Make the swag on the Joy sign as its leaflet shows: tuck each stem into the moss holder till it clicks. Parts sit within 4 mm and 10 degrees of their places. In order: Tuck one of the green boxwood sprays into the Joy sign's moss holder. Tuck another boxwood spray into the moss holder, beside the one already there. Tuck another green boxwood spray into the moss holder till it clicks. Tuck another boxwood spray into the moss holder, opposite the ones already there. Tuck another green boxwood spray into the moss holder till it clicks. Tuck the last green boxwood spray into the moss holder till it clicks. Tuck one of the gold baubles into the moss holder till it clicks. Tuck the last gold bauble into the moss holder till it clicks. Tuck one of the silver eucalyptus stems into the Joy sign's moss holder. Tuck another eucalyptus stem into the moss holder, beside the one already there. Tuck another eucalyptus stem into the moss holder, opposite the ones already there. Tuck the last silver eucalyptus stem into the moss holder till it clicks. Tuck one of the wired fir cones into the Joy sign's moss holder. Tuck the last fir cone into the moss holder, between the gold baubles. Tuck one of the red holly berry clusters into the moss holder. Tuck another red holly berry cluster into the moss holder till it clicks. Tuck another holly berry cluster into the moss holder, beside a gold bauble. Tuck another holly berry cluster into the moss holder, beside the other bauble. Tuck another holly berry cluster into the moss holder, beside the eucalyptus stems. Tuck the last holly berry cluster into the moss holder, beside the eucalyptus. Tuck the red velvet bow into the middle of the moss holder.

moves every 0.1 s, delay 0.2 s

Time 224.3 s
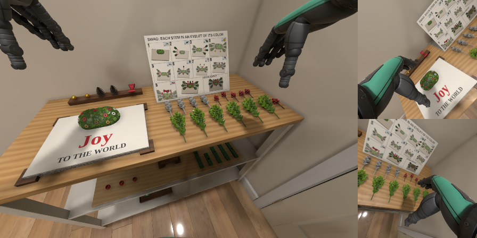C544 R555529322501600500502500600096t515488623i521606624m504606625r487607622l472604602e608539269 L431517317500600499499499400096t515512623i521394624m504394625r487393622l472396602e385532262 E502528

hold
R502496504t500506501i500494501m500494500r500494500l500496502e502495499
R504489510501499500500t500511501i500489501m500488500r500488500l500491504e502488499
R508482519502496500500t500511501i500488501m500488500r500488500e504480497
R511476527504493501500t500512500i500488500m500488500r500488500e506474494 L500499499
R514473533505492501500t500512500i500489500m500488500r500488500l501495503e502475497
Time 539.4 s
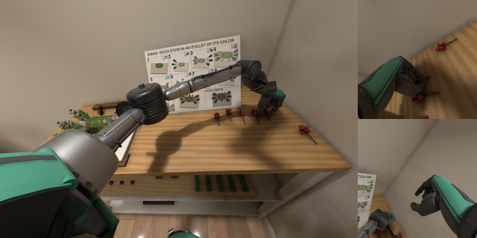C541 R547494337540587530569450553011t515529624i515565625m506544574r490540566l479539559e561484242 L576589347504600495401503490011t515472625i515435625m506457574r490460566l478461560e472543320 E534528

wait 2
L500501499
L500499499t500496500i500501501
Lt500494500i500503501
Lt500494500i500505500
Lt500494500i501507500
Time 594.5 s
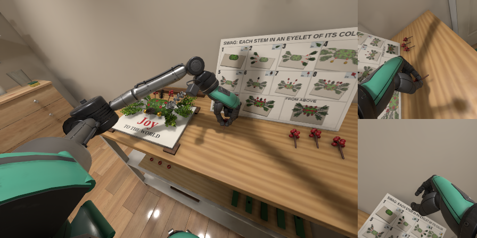C541 R544494364520587546534450580011t515529624i515565625m506544574r490540566l479539559e561493249 L532579328500600494406502533000t516463624i516447625m507456569r490459562l479460556e432548320 E534528

L521500489500505500500 B501501526
L521499488501505500500 B502501526
L521499487501505500500 B502501525
L521499488500505500500 B501501525
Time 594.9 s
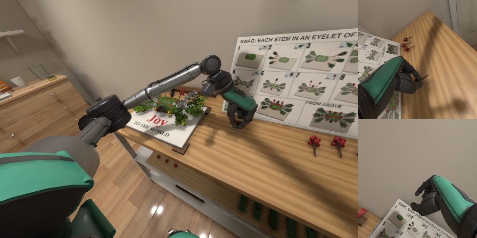C541 R544494364520587546534450580011t515529624i515565625m506544574r490540566l479539559e561493250 L541579323499600493408502540000t516463624i516447625m507456569r490459562l479460556e442549321 E534528

L520500488500505499500 B501501525
L519499487500505499500 B501501525
L519499487500504500500e520497500 B501500524
L519500487500504500500e520496500 B501500523
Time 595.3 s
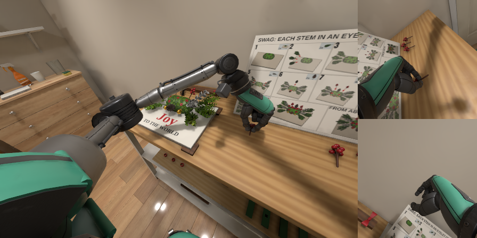C541 R544494364520587546534450580011t515529624i515565625m506544574r490540566l479539559e561493250 L550579319499600494412502547000t516463624i516447625m507456569r490459562l479460556e451549322 E534528

L518499486500505500500 B501501523
L517500487500505500500 B501501523
L516499488500504499500 B501501522
L516499488500504499500 B501501521
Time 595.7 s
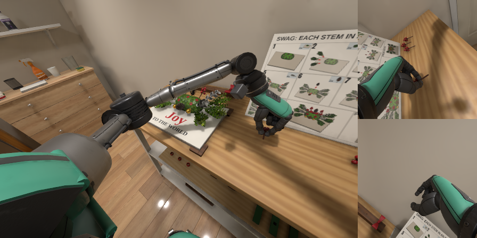C541 R544494364520587546534450580011t515529624i515565625m506544574r490540566l479539559e561493249 L558579312498600494416502554000t516463624i516447625m507456569r490459562l479460556e460548321 E534528

L515500487500504500500 B501501520
L514500487501504500500 B501500520
L514500488501503500500 B500500519
L513499488500503500500 B500501518
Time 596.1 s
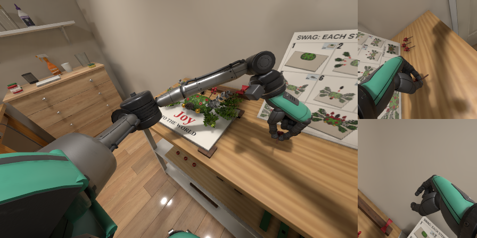C541 R544494364520587546534450580011t515529624i515565625m506544574r490540566l479539559e561493249 L564579308498600494419502558000t516463624i516447625m507456569r490459562l479460556e467548320 E534528

L511499489500503500500 B501501517
L511499489500504499500 B501500516
L511500490500503500500 B501500516
L510500490500503500500 B501501515
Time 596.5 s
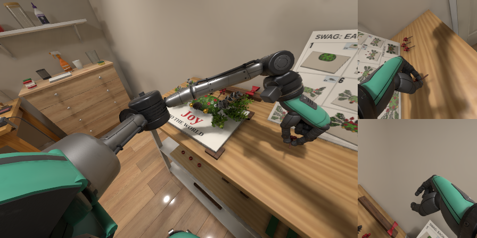C541 R544494364520587546534450580011t515529624i515565625m506544574r490540566l479539559e561493249 L570579304498600494421502562000t516463624i516447625m507456569r490459562l479460556e473548318 E534528

L508499491500503500500 B501501514
L508499492 B500500512
L508499491500502500500 B500500511
L507500492500502500500e507496498 B500500510
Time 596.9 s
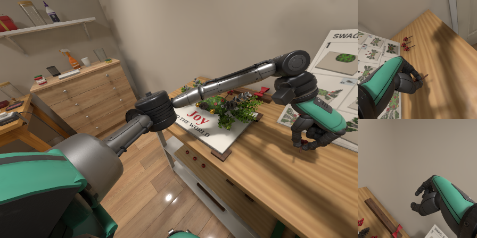C541 R544494364520587546534450580011t515529624i515565625m506544574r490540566l479539559e561493249 L574579300497600494424502565000t516463624i516447625m507456569r490459562l479460556e478548316 E534528

L506500493500502500500 B501500510
L505499495 B501500509
L505499495500501499500 B500501507
L504500495500502499500 B500501506
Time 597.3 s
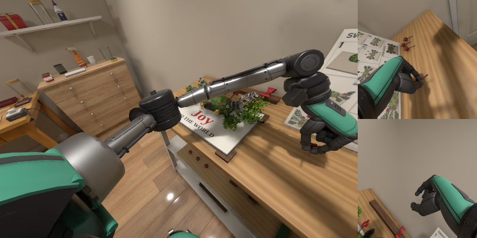C541 R544494364520587546534450580011t515529624i515565625m506544574r490540566l479539559e561493249 L577579297497600494426502567000t516463624i516447625m507456569r490459562l479460556e481547315 E534528

L502499496 B500500505
L502499497 B500500504
L502500498
B500500501
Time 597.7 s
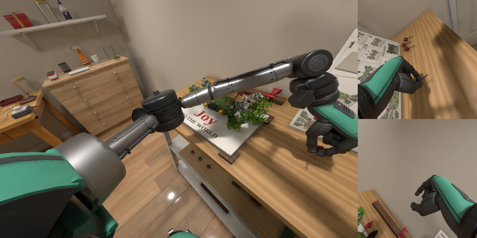C541 R544494364520587546534450580011t515529624i515565625m506544574r490540566l479539559e561493249 L578579295498600494427503568000t516463624i516447625m507456569r490459562l479460556e483547315 E534528

hold
hold
hold
L500504500499500501500
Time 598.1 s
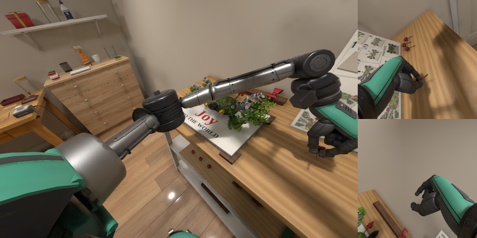C541 R544494364520587546534450580011t515529624i515565625m506544574r490540566l479539559e561493249 L578579295498600494427503568000t516463624i516447625m507456569r490459562l479460556e483547314 E534528

L500509500
L500514500498501502500
L500515500498501503500
L501513500498501503500
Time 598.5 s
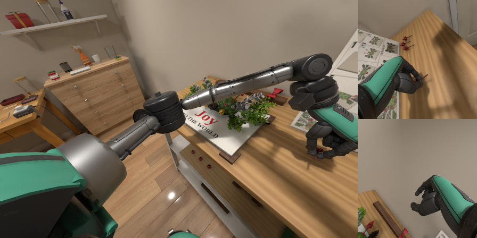C541 R544494364520587546534450580011t515529624i515565625m506544574r490540566l479539559e561493249 L578582295496600492427503569000t516463624i516447625m507456569r490459562l479460556e484548314 E534528

L501511500498500502500
L500508500
L500506500499500501500
hold
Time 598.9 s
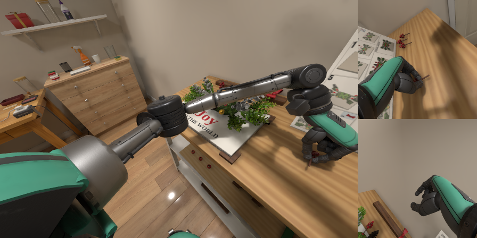C541 R544494364520587546534450580011t515529624i515565625m506544574r490540566l479539559e561493249 L578587295493599489428502569000t516463624i516447625m507456569r490459562l479460556e485550312 E534528

hold
hold
hold
hold
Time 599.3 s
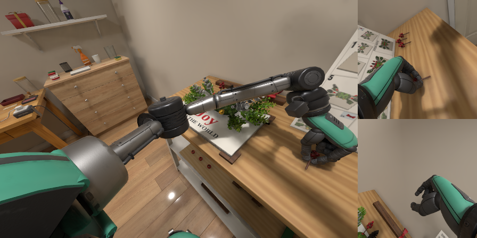C541 R544494364520587546534450580011t515529624i515565625m506544574r490540566l479539559e561493249 L579588295492599489428502569000t516463624i516447625m507456569r490459562l479460556e485551312 E534528

hold
L499500500
hold
hold
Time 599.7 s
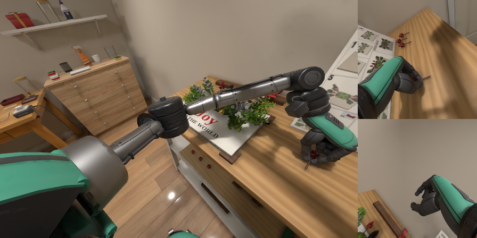C541 R544494364520587546534450580011t515529624i515565625m506544574r490540566l479539559e561493249 L578588295492599489428502569000t516463624i516447625m507456569r490459562l479460556e485551312 E534528

hold
L499489500t500495499i501504499l500500499
L498478501m500500499r500500499
L493468507501497499500
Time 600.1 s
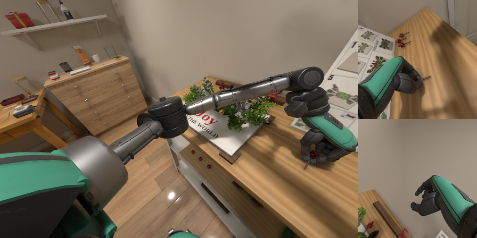C541 R544494364520587546534450580011t515529624i515565625m506544574r490540566l479539559e561493249 L578587295492599489428502569000t516462624i516447625m507456569r490459562l478460556e485550312 E534528

L488464512502492498500e482484513
L485467515502487497500e473486515
L486475513502483496500e470491514
L488481512503481495500
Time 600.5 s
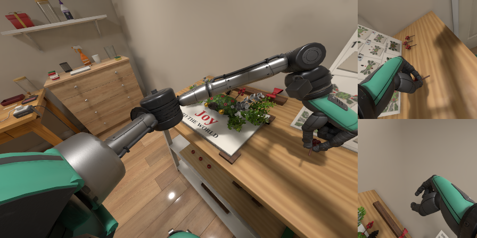C541 R544494364520587546534450580011t515529624i515565625m506544574r490540566l479539559e561493249 L574572300497600491419503559000t515462624i517447626m507456568r490459561l478460555e479545317 E534528

L489483510504481496500
L489483510504481496500
L489484510504481496500
L488485511505481497500
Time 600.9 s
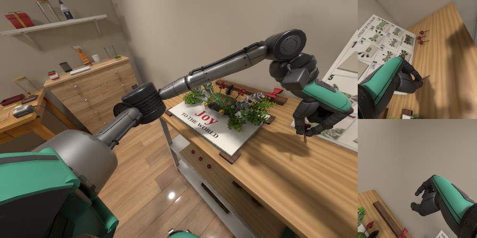C541 R544494364520587546534450580011t515529624i515565625m506544574r490540566l479539559e561493249 L569565305505600497406506534000t515462624i517447626m507456568r490459561l478460555e467542321 E534528

L488485512505481497500
L488486512505481497500
L488487512505481498500e484486502
L488488512506481498500
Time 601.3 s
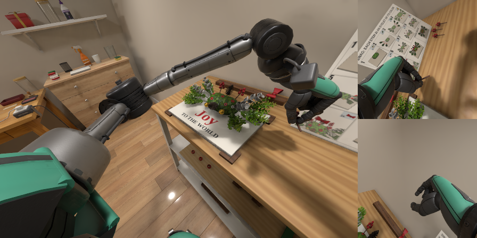C541 R544494364520587546534450580011t515529624i515565625m506544574r490540566l479539559e561493249 L565560309509600505401508511000t515462624i517447626m507456568r490459561l478460555e458538323 E534528

L488488512506481499500
L487490513506481499500
L487490514506481499500
L487492514506481500500
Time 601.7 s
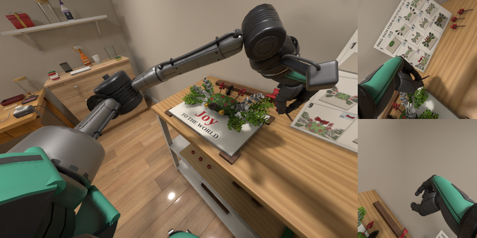C541 R544494364520587546534450580011t515529624i515565625m506544574r490540566l479539559e561493249 L559555316508598517403511481000t515462624i517447626m507456568r490459561l478460555e453533323 E534528

L487493514506481501500
L487494514506481501500
L487495514506481501500
L487497515506481501500e503488499
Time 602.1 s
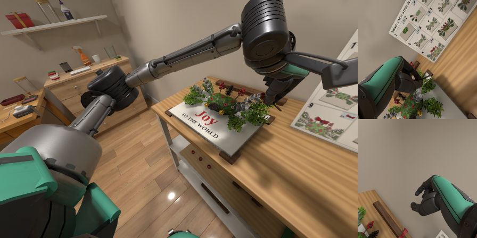C541 R544494364520587546534450580011t515529624i515565625m506544574r490540566l479539559e561493249 L554552322502597525410513458000t515462624i517447626m507456568r490459561l478460555e452530323 E534528

L487498516506481502500e504489499
L486498516505481502500
L487499515505481503500
L487501515505481503500
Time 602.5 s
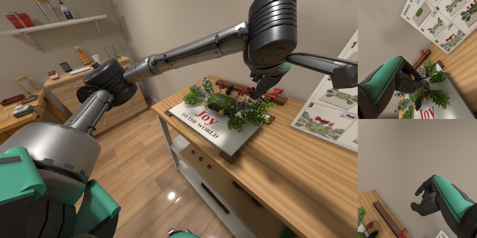C541 R544494364520587546534450580011t515529624i515565625m506544574r490540566l479539559e561493249 L547551329491594532427515434000t515462624i517447626m507456568r490459561l478460555e453526323 E534528

L487501516506481504500
L487501516505481504500
L487501516505481504500e511493498
L487503516504481504500e510487497
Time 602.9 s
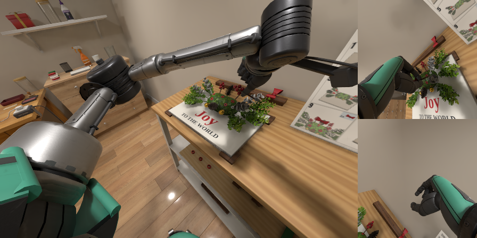C541 R544494364520587546534450580011t515529624i515565625m506544574r490540566l479539559e561493249 L541551335478591534444517419000t515462624i517447626m507456568r490459561l478460555e457525323 E534528

L487503517504481505500e511480495
L488503517504481505500e512476493
L487504516504481505500e514477492
L487505516503481505500e514480492
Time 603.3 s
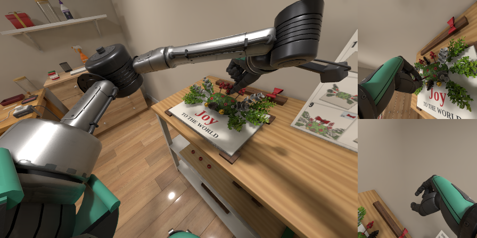C541 R544494364520587546534450580011t515529624i515565625m506544574r490540566l479539559e561493249 L535553343462587530470519407000t515462624i517447626m507456568r490459561l478460555e461517321 E534528

L487506517503481506500e515484492
L488506518502481506500e517484491
Re500498498 L487506517502481505500e518486490
L487507516502481505500e518489490
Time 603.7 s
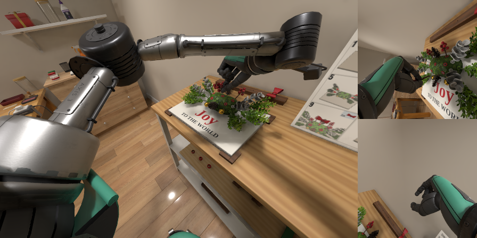C541 R544494364520587546534450580011t515529624i515565625m506544574r490540566l479539559e561493249 L529556350447583520495521402000t515462624i517447626m507456568r490459561l478460555e468510317 E534528

L487509517501481506500e522496491
L487510519501481506500e522502493
L486513521501482506500e520506495
L485516524501486504500e515511498
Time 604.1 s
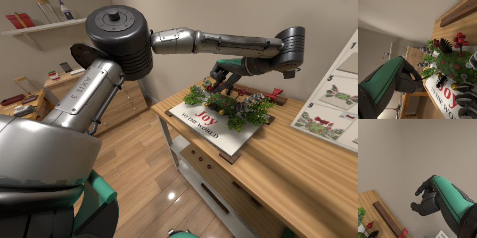C541 R544494364520587546534450580011t515529624i515565625m506544574r490540566l479539559e561492249 L522559357437577505521523405000t515462624i517447626m507456568r490459561l478460555e476508314 E534528

L487520524500490503500e511516501
L494519517
L502517509
L504507504
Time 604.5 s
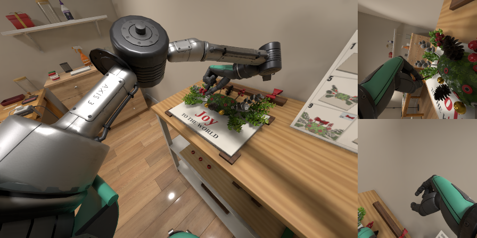C541 R544494364520587546534450580011t515529624i515565625m506544574r490540566l479539559e561492248 L518567364434575497532524408000t515462624i517447626m507456568r490459561l478460555e481513313 E534528

L502502500
Lt501496499
hold
hold
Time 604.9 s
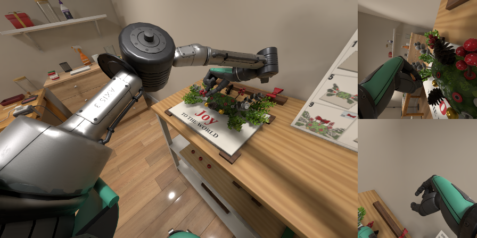C541 R544494364520587546534450580011t515529624i515565625m506544574r490540566l479539559e561492248 L519568365434575497531524408000t515462624i517447626m507456568r490459561l478460555e483515313 E534528

L501501501499498506500
L503502500499496511500
L503503499499497509500
hold
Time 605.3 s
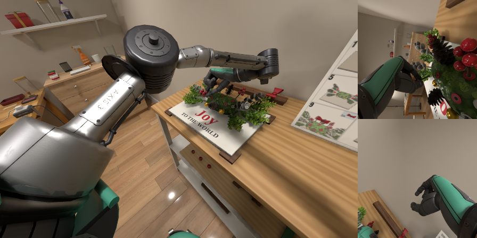C541 R544494364520587546534450580011t515529624i515565625m506544574r490540566l479539559e561492248 L519568365429570495532526409000t516462624i517447626m507456568r490459561l478460555e487518311 E534528

hold
hold
L500499500
hold
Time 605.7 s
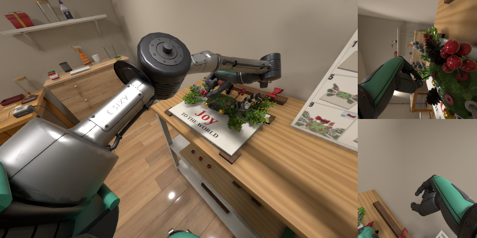C541 R544494364520587546534450580011t515529624i515565625m506544574r490540566l479539559e561492248 L519569365426567494532526409000t516462624i517447626m507456568r490459561l478460555e489519311 E534528

hold
hold
L501500499
L502501498
hold
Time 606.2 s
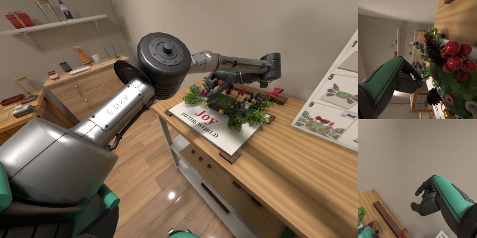C541 R544494364520587546534450580011t515529624i515565625m506544574r490540566l479539559e561492248 L520569365426567494532526409000t516462624i517447626m507456568r490459561l478460555e489519310 E534528

hold
hold
hold
L500499500
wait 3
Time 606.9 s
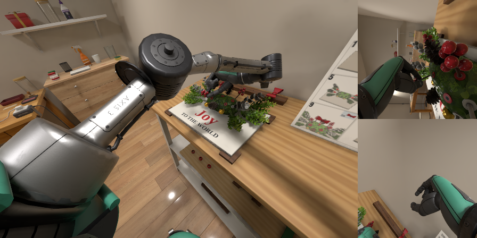C541 R544494364520587546534450580011t515529624i515565625m506544574r490540566l479539559e561492248 L520569365426567494532526409000t516462624i517447626m507456568r490459561l478460555e489519310 E534528

L501501500
hold
L502501501
L502501501
L502501501
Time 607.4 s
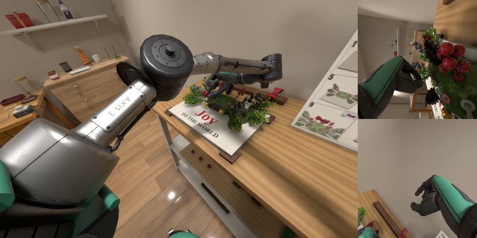C541 R544494364520587546534450580011t515529624i515565625m506544574r490540566l479539559e561492248 L521570365426567494532526409000t516462624i517447626m507456568r490459561l478460555e490520310 E534528

L502500501
L501500501
hold
hold
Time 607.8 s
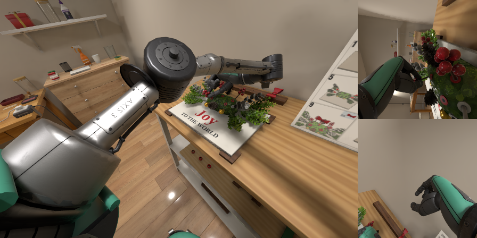C541 R544494364520587546534450580011t515529624i515565625m506544574r490540566l479539559e561492248 L521570366426567494532526409000t516462624i517447626m507456568r490459561l478460555e491521309 E534528

hold
hold
L501501500
L502503501
L502504501
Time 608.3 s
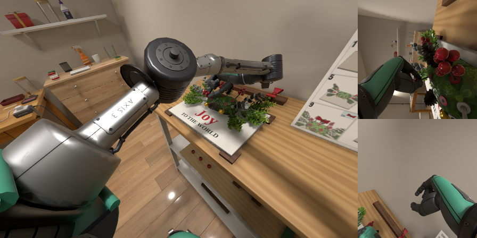C541 R544494364520587546534450580011t515529624i515565625m506544574r490540566l479539559e561492248 L521570366426567494532526409000t516462624i517447626m507456568r490459561l478460555e491521309 E534528

L502504501
L503503501
L503503501
L502503501
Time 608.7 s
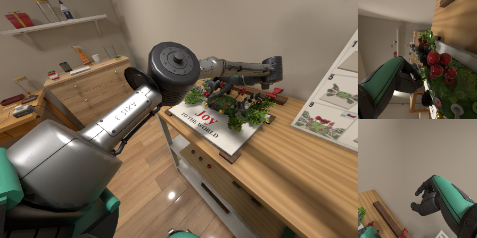C541 R544494364520587546534450580011t515529624i515565625m506544574r490540566l479539559e561492248 L523572366426567494532526409000t515462624i517447626m507456568r490459561l478460555e493523309 E534528

L502502501
hold
hold
L500501500
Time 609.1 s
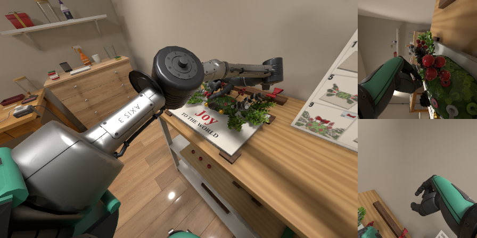C541 R544494364520587546534450580011t515529624i515565625m506544574r490540566l479539559e561492249 L523573367426567494532526409000t514462624i517447626m507456568r490459561l478460555e494525308 E534528

hold
Lt503496498m500500499r500499499l501499499
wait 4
L500499500t502497500i500504499
Lt500499500i500501500
Lt500501500i500499500
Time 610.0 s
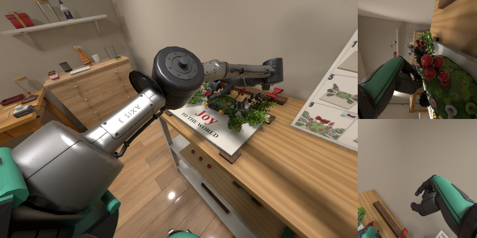C541 R544494364520587546534450580011t515529624i515565625m506544574r490540566l479539559e561492248 L523573367426567494532526409000t515462624i516447626m507456567r490458560l479459554e494525308 E534528

hold
Lt500502500i500498500
Lt500502500i500497500
Lt500503500i500497500
